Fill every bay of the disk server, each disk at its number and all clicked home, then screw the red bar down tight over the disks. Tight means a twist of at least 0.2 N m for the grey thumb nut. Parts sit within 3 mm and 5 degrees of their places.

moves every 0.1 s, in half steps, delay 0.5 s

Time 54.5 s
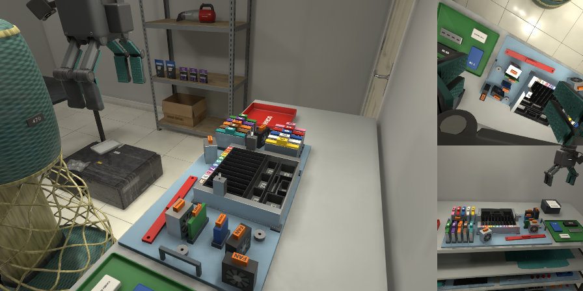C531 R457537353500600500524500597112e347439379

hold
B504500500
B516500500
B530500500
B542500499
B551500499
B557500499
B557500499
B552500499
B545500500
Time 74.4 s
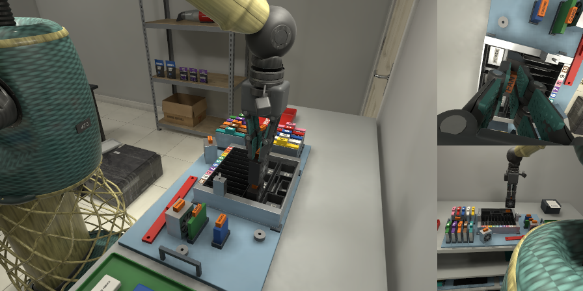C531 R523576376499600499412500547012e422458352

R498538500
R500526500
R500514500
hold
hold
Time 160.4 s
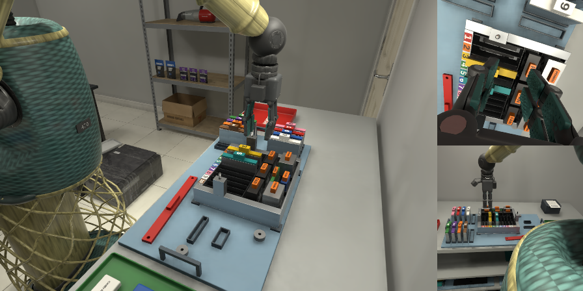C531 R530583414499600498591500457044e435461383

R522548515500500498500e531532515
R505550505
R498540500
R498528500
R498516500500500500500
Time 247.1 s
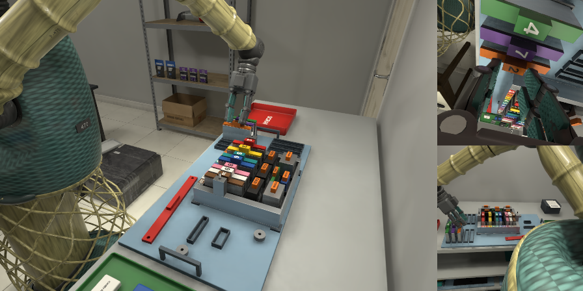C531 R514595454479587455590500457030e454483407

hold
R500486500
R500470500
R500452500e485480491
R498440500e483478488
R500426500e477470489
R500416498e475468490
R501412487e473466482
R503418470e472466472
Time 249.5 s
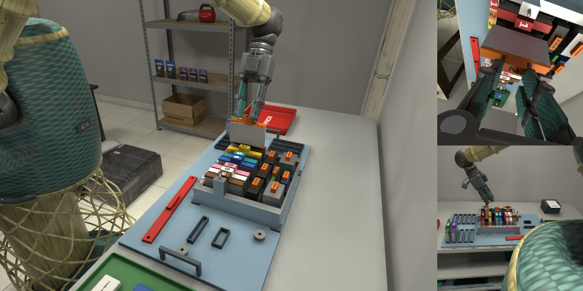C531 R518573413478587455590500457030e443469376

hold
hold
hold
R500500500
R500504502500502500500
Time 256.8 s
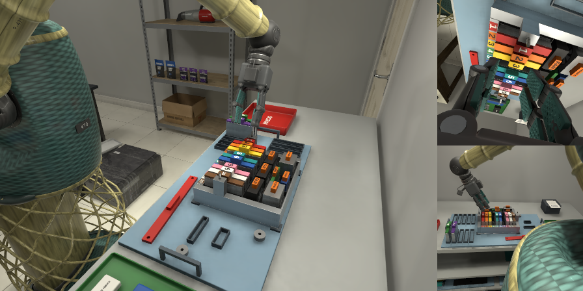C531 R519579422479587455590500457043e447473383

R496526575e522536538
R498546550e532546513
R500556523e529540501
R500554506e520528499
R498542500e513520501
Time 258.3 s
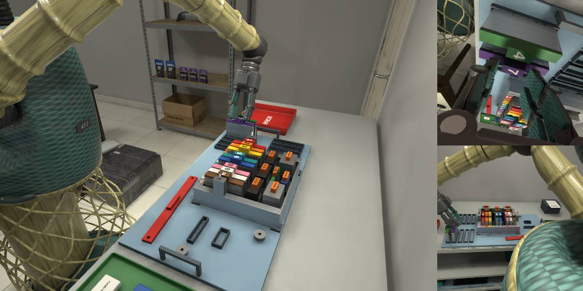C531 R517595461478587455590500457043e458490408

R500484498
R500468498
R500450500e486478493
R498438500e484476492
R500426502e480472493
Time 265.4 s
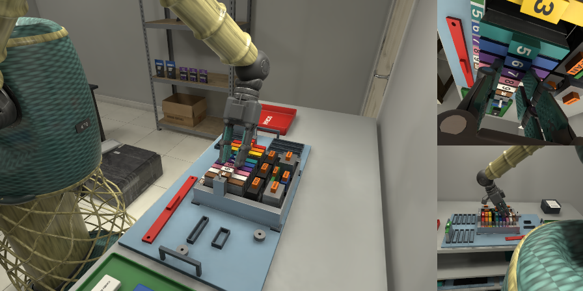C531 R508594392479587455590500457030e441469367

R500498500
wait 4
R500496500
R500494500
hold
hold
hold
R500496500500500500514
R500498500500500500508
hold
R498500500
hold
hold
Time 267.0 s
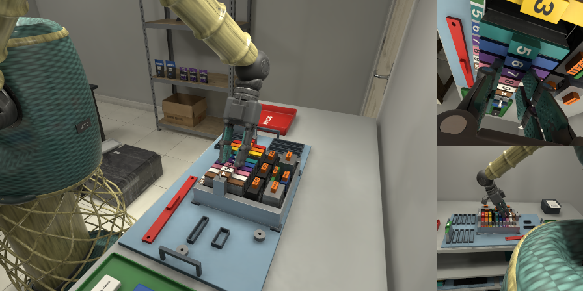C531 R508594392479587455590500457030e441469367

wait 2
R500484500e494496493
R500464500500500500505e485488491
R500448502e478480495
R500444508e478480501
R507454535e490488519
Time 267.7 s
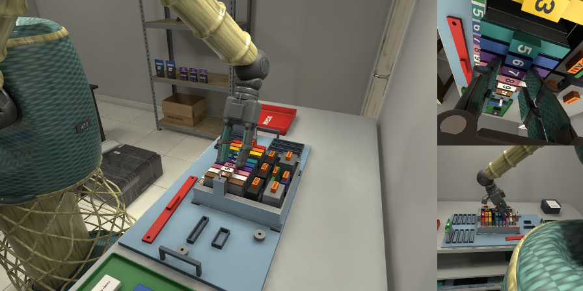C531 R508593391479587455590500457038e441469367

R510470565e506498540
R513486585e518506555
R513496594e524512562
R513500594e524516564
R513500592e523518560
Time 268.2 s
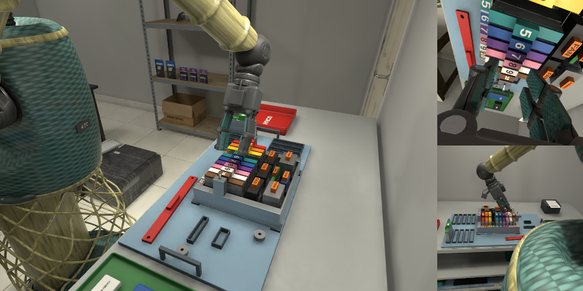C531 R508583392479587455590500457043e436465366

R515500591e523522560
R518500595e522524564
R518500595e522526564
R516502595e520526565
R514502596e519528567
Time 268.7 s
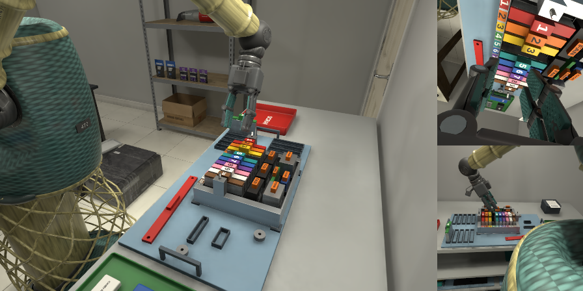C531 R512579414479587455590500457043e441467380

R514500597e524538556
R512500596e535550534
R512506588e541558525
R511526567e540558519
R508546548e540558511
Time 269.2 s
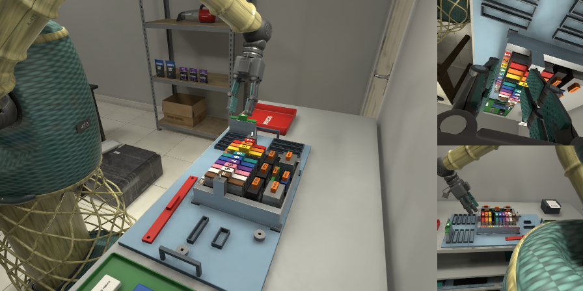C531 R516579440478587455590500457043e447473398

R504554524e530546503
R501552506e519530501
R500542498e513518501
R500530500e509512502
R500518500e504506501
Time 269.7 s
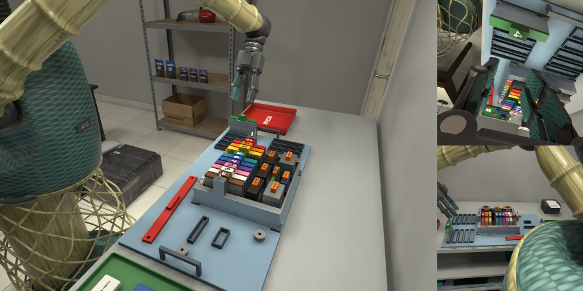C531 R519581465478587455590500457043e456487409

Re500502500
hold
R498498500
R498498500500500500460
R500500500500500500460
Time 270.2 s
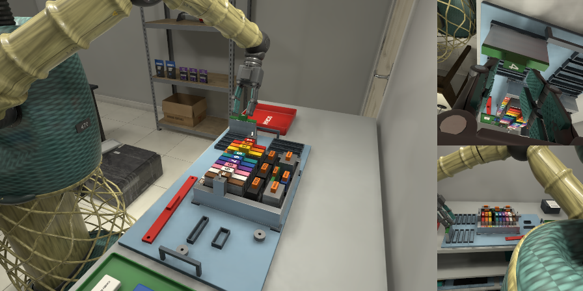C531 R520594468478587455590500457043e461495410

R500500500500500500460
R500500500500500500471
hold
hold
hold
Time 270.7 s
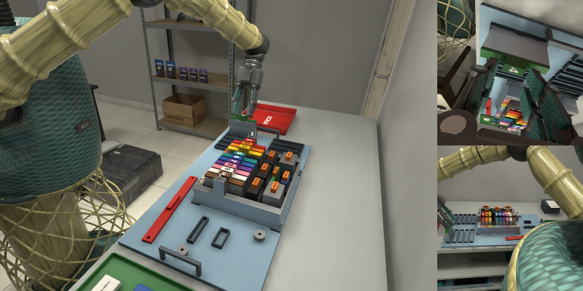C531 R520594468479587455590500457043e461495410

hold
R500484500
R500468500
R500452500e490480492
R500440500e487478491
R500428500e484472494
R498422499e480470495
R495416489e476464487
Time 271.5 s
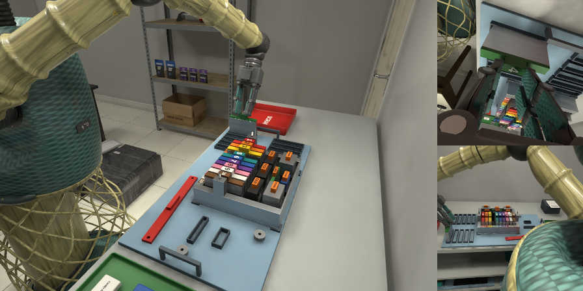C531 R520592468479587455590500457030e461495410

R495416472e475460475
R496442443e480462453
R495474415
R494492403e468454448
R492496403e465454451
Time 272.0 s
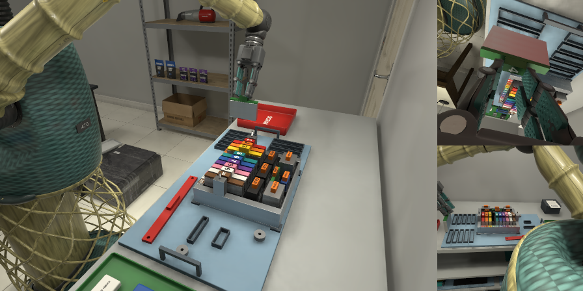C531 R520574468479587455590500457030e457488408

R489496406e470462446
R488498404e461458458
R490500402e463462460
R491498405e472474447
R491498407e478482437
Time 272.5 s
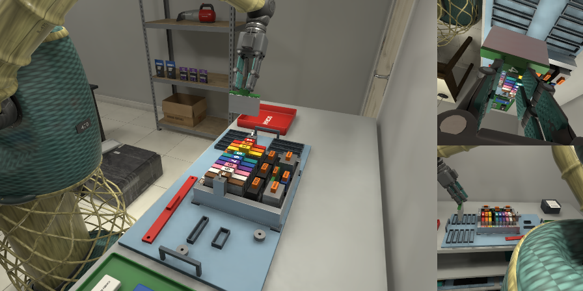C531 R518564448479587455590500457030e450476396

R491502405e478486437
R493516421e489496449
R495534446e501506465
R499546473e513514484
R502550493e518518500
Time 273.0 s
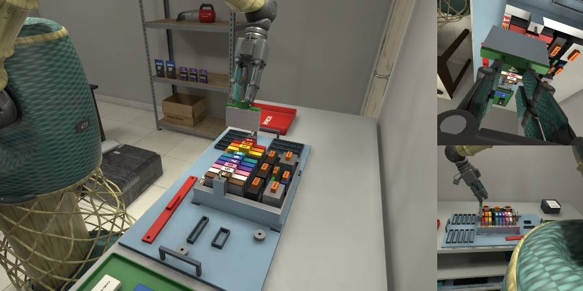C531 R515564421479587455590500457030e441467382

R502540501e517516504
R500528502
R500516500
hold
hold
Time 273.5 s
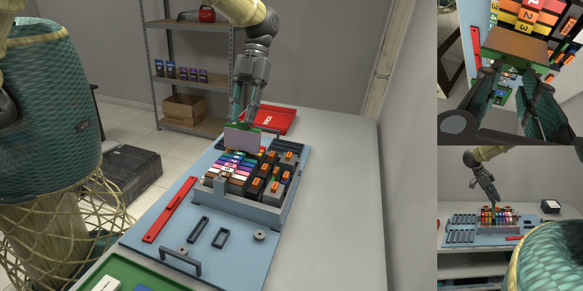C531 R514574405478587455590500457030e440468370

hold
hold
hold
R498502499
R495508497
R498510499
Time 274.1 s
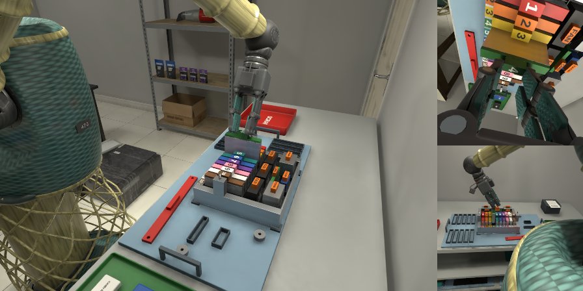C531 R515578405479587455590500457030e442469370

R500508500
R500508500
R500510500
R500510500
R500508500
R500508500
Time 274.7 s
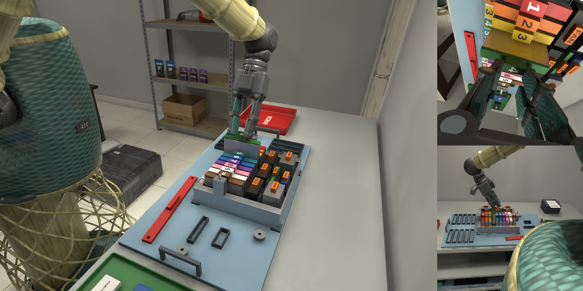C531 R514580405478587455590500457030e442469370

R500508500e507508496
R500508500
R500508500
R498508500
R498510500499500502500
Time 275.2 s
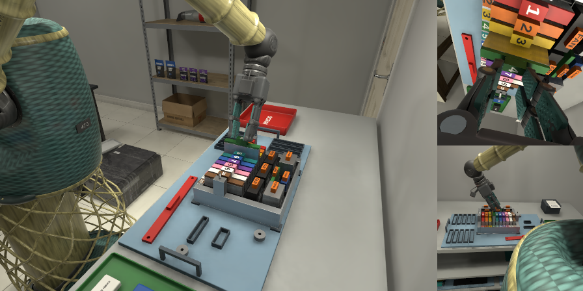C531 R514583405479587455590500457030e443470371

R500510500
R500510500
R498510500
R498510500
R498508500
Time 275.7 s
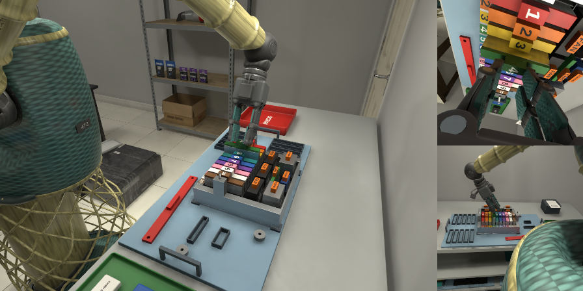C531 R514586405478587455590500457030e445472371

R498508500
R498510500e507508494
R500510500
R500510500
R500510500
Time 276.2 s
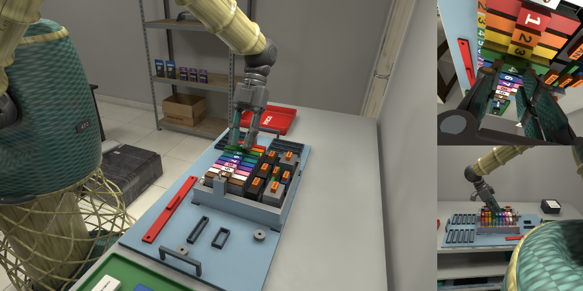C531 R514589405478587455590501457030e446473371

R500508500
R500510498
R500514498
R500518498
R500520498
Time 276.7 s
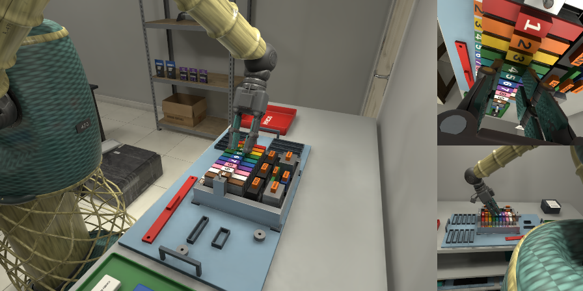C531 R514592405478587455590501457030e447474371

hold
hold
hold
R500510500
R498504500
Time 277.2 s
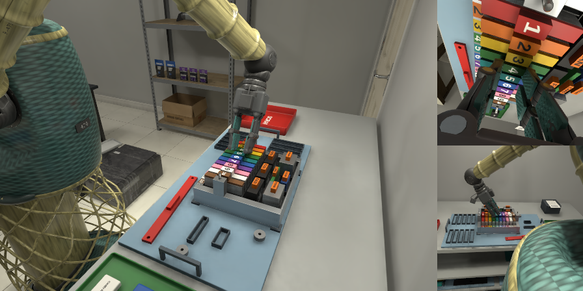C531 R514593405478587455590501457030e448475372

R498502500
R498500500
R498498500
hold
hold
hold
